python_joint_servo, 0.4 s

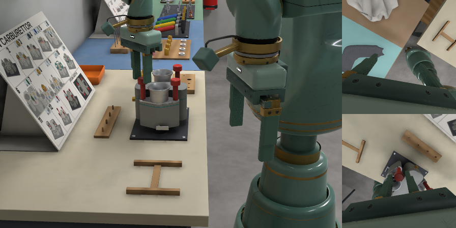R joints 108 20 -114 104 -105 81 -151, 424 -63 159, 0 0 -100, 47 -88 0, 33. L joints 12 101 -10 122 127 -97 60, 335 430 221, 0 0 -100, 0 -100 0, 110. Torso joints 381. Base. Camera 590 1008 529, -20 -89 -40, -98 22 -1
right.servo_j([1.893, 0.347, -1.993, 1.814, -1.827, 1.412, -2.638])
right.gripper.move(0.033)
left.servo_j([0.202, 1.767, -0.175, 2.136, 2.224, -1.701, 1.045])
left.gripper.move(0.110)
torso.move(0.381)
base.move(0.000, 0.000, 0.000)

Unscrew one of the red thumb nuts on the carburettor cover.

right.servo_j([1.881, 0.348, -2.000, 1.818, -1.838, 1.401, -2.628])
